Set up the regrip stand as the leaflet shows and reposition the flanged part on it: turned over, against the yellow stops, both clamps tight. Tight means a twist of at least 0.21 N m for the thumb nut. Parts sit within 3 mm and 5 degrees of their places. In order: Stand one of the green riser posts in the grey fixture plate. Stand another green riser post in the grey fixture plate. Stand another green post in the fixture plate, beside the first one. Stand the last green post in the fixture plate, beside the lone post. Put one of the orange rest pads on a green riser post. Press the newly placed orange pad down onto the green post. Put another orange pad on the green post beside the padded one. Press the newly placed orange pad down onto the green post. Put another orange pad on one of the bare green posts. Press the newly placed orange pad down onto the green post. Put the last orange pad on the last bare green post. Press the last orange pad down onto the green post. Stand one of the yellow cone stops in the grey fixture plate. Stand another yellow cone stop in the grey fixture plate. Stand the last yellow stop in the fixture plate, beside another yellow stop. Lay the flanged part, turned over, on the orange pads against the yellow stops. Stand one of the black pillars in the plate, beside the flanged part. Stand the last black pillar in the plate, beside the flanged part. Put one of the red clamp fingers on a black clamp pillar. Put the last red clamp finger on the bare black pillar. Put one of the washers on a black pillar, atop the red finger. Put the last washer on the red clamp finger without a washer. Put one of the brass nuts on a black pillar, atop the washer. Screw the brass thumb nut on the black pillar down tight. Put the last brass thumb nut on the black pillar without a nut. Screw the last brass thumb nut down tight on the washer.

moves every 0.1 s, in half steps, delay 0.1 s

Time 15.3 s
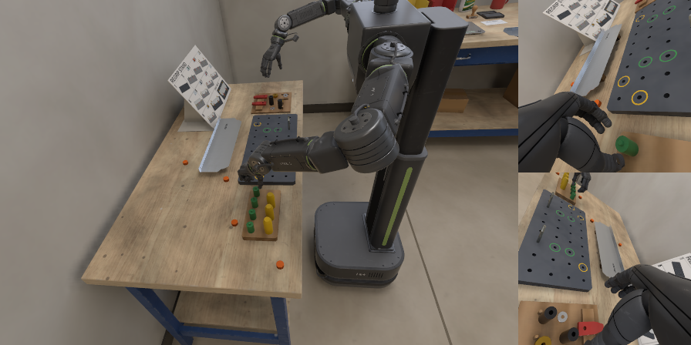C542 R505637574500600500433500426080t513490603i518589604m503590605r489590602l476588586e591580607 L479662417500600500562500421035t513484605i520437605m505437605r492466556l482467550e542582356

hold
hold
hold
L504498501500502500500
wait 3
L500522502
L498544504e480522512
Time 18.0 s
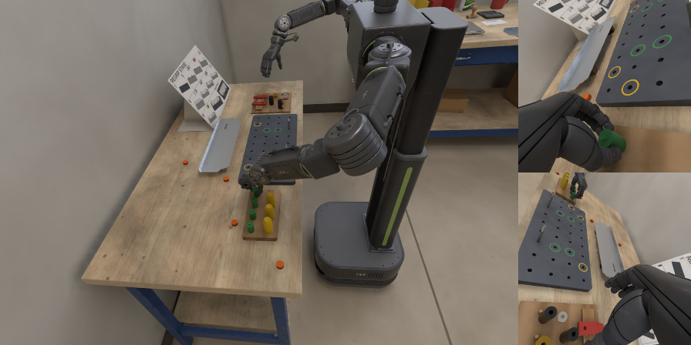C542 R505637574500600500433500426080t513490603i518589604m503590605r489590602l476588586e591580607 L479672417500600500561500421018t513476605i520445606m505446606r492466556l482467550e538585359

Lt500494498i500503499m500502499r500500499
Lt501489496i499504498m500504497r500500497l500500498
L502486500t501488496i499505498m500505497l501500498
L502460500i499506498m500506498
L503440510r500500498l501500498
L506434529r500500498
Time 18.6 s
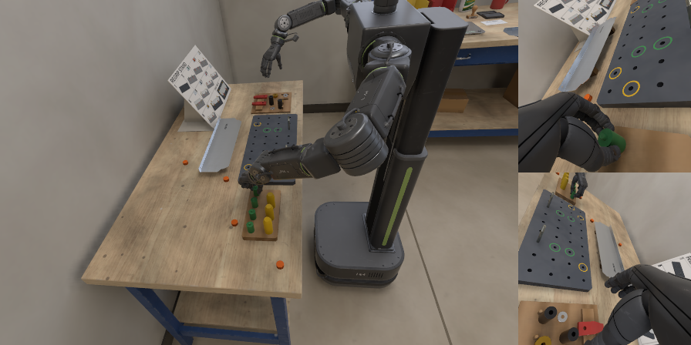C542 R505637574500600500433500426080t513490603i518589604m503590605r489590602l476588586e591580607 L479671417500600500561500421016t513475604i520446605m506446605r492466553l482467548e539585358

L510446560r500500498l500500498
L514466593
L515484617r500500498l500500498
L517494631
L519496636
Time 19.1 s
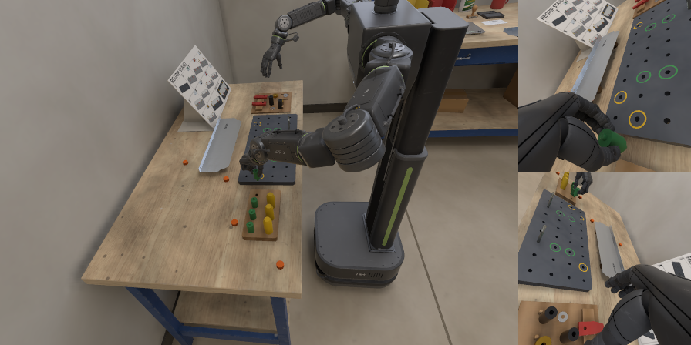C542 R505637574500600500433500426080t513490603i518589604m503590605r489590602l476588586e591580607 L481661430500600500561500421015t513475604i520446605m506447605r492466550l482467545e536583360

L520496638r500499498l500499499e421526566
L521496636e419526576
L523498636
L521498636
L520498638
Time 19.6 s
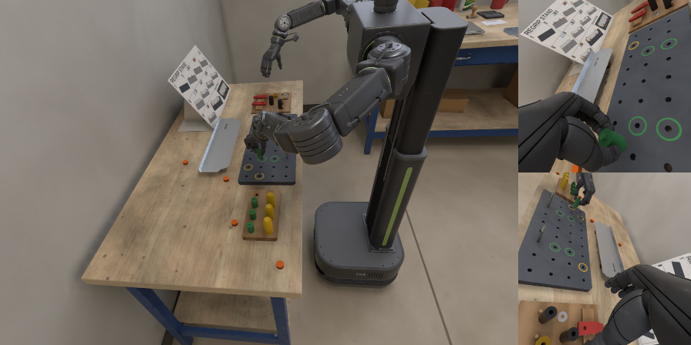C542 R505637574500600500433500426080t513490603i518589604m503590605r489590602l476588586e591580607 L484661458500600499561499421015t513475604i520446605m506447605r492466548l482466544e519588373

L521498636e435534609
L521498636e441528615
L521496636
L521496636
L521498634
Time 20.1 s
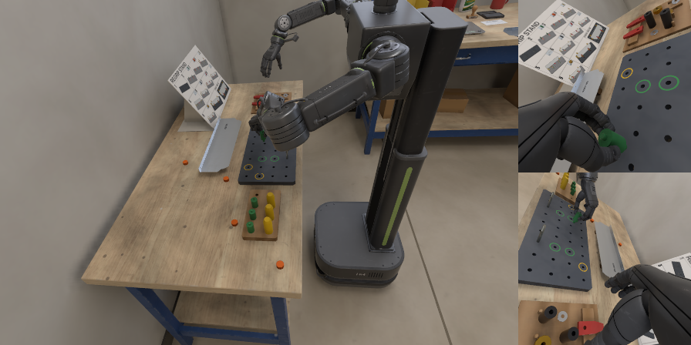C542 R505637574500600500433500426080t513490603i518589604m503590605r489590602l476588586e591580607 L487661484500600500561499421015t513475604i520446605m506447605r492466548l482466544e506595396

L521500634e475522630
L517512617
L513536586
L509544552
hold
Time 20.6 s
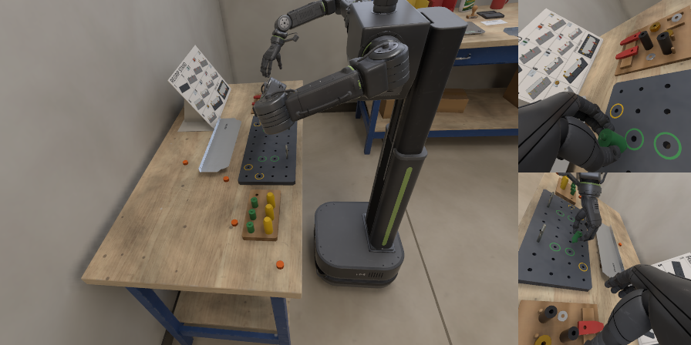C542 R505637575500600500433500426080t513490603i518589604m503590605r489590602l476588586e591580607 L491663513501600500561499421015t513475604i520446605m506447605r492466548l482466544e501600420

L503516504
hold
hold
hold
hold
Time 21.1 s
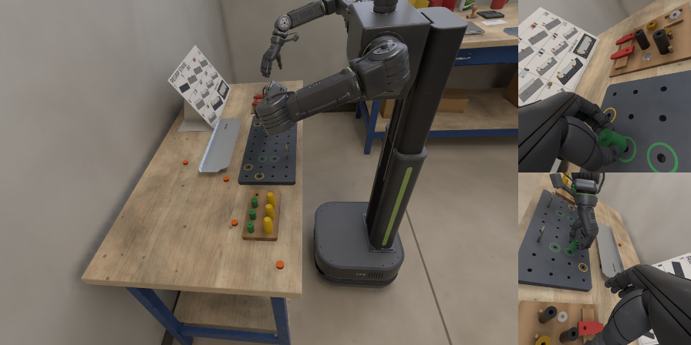C542 R505637574500600500433500426080t513490603i518589604m503590605r489590602l476588586e591580607 L491667516500600500561500421015t513475604i520446605m506447605r492466548l482466544e502604423

hold
L501498494
hold
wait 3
L500502498
L498504498502500502500
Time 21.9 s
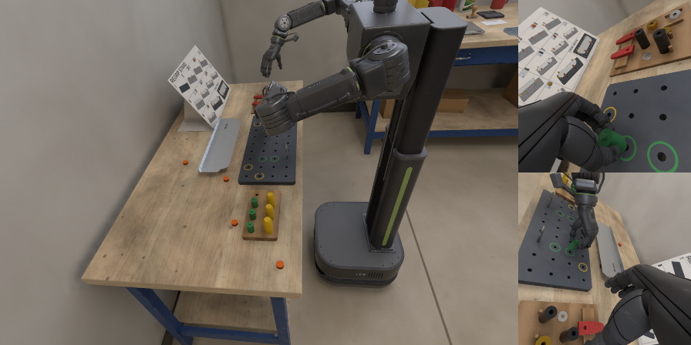C542 R505637574500600500433500426080t513490603i518589604m503590605r489590602l476588586e591580607 L491667515500600500561500421015t513475604i520446605m506447605r492466548l482466544e502604423

L498508498501500504500
hold
L500504500
hold
L502500498500500502500
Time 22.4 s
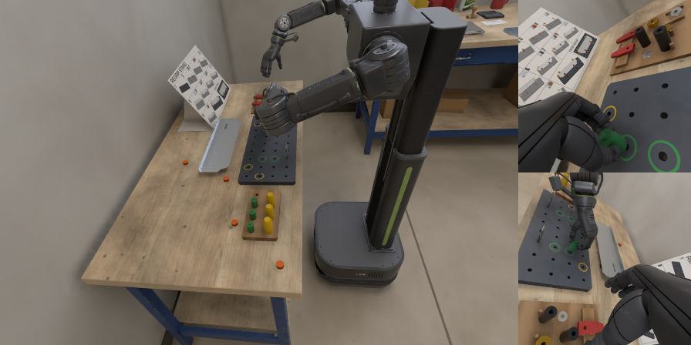C542 R505637574500600500433500426080t513490603i518589604m503590605r489590602l476588586e591580607 L491668515498600501561501421015t513475604i520446605m506447605r492466548l482466544e503605423

hold
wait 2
L500500498
hold
L500502500t501490498m499507497r500499499l500499499
L502504498
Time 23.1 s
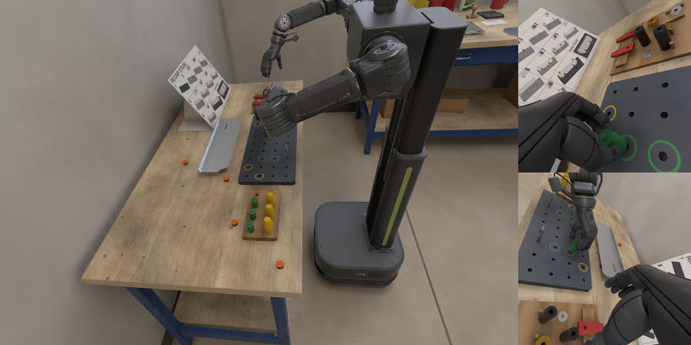C542 R505637574500600500433500426080t513490603i518589604m503590605r489590602l476588586e591580607 L491669515498600500561502421015t513475604i520446605m506447605r492466548l482466544e503605423

L502508498
L502512498
L500520498m500505498r499499500
L501524496
L501520496
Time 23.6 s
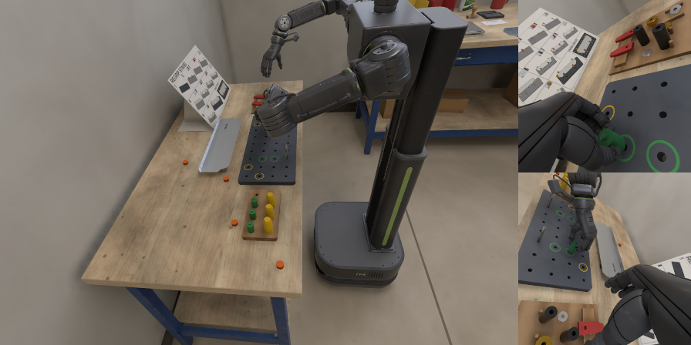C542 R505637574500600500433500426080t513490603i518589604m503590605r489590602l476588586e591580607 L491670516497600501561502421015t513476605i520447605m505448604r492465547l482465543e503606424

L502512496
Lm500502499
hold
hold
hold
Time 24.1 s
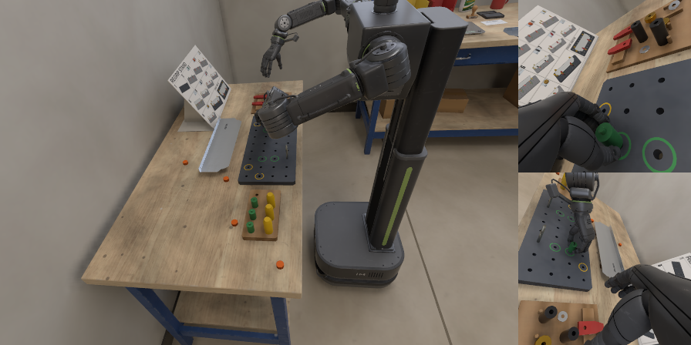C542 R505637574500600500433500426080t513490603i518589604m503590605r489590602l476588586e591580607 L491672516498600501561502421015t513475605i520446605m505449604r491464547l482465543e504607424

L499498496502500498500
L499492496505500495500
L497492494508500485500e495488489
L497492494513500477500e496486485
L495494493516500474500
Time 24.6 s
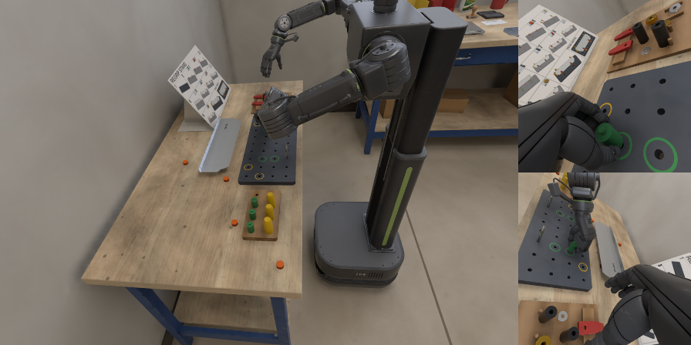C542 R505637574500600500433500426080t513490603i518589604m503590605r489590602l476588586e591580607 L490672515501600503561502421015t513475605i520446605m505449604r491464547l482465543e503607422

L495496493515500476500
L497498496510498483500
hold
hold
L502498498
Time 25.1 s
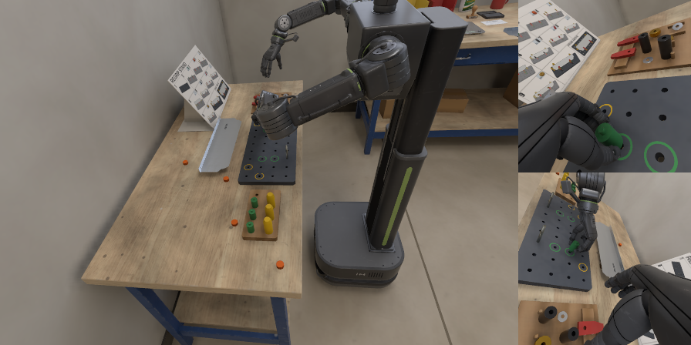C542 R505637574500600500433500426080t513490603i518589604m503590605r489590602l476588586e591580607 L490671515515598511561499421015t513475605i520446605m505449604r491464547l482465543e503605420

Lt502489497i499508498m500502500
hold
hold
L504500497500500502500
L504500499497502506500
